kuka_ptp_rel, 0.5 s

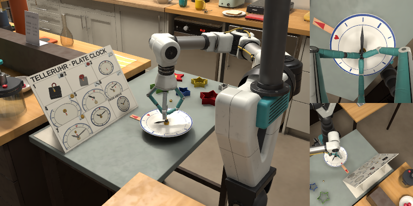R joints 88 48 -80 116 -92 97 61, 436 -134 51, 1 0 -100, -99 -10 -1, 8, tips 0 -10 166, 10 5 167, -9 5 167. Torso joints 291. Camera -254 684 728, 59 -64 -49, -74 -67 -1

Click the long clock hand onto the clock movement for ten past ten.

PTP_REL {A1 -0.45, A2 0.21, A3 -0.17, A4 0.08, A5 -0.49, A6 -0.37, A7 -0.38}
GRIP(0.0)
